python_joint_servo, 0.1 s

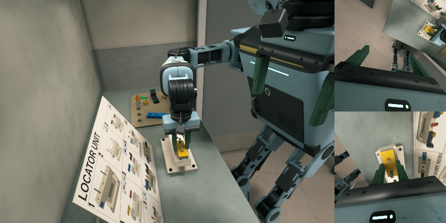R joints 113 5 -89 77 -91 92 -6, 514 31 960, 1 -2 -100, 98 -21 1, 31. L joints 149 51 -89 97 118 -115 52, 432 292 1239, 0 0 -100, 0 -100 0, 110. Torso joints 432. Base. Camera 721 501 1407, -28 -81 -51, -93 36 -5
right.servo_j([1.978, 0.080, -1.555, 1.340, -1.593, 1.601, -0.102])
right.gripper.move(0.031)
left.servo_j([2.607, 0.887, -1.546, 1.685, 2.058, -2.013, 0.916])
left.gripper.move(0.110)
torso.move(0.432)
base.move(0.000, 0.000, 0.000)

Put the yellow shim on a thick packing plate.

right.servo_j([1.970, 0.080, -1.560, 1.340, -1.600, 1.593, -0.101])
right.gripper.move(0.000)
